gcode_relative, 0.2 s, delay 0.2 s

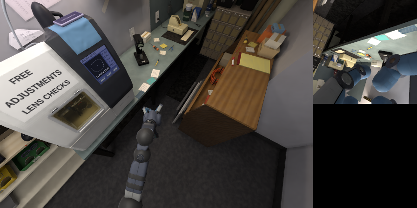R 486 212 187, 70 31 -64, -14 94 30, 6, tips 0 0 147, 23 0 108, 0 23 108, -23 0 109. Base. Head 36 61. Camera 253 39 802, 39 29 -87, 59 -81 0

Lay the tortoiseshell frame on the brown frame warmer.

G91 G1 X0.0 Y0.0 Z0.0 A0.0 B0.0 C0.0 S6.9
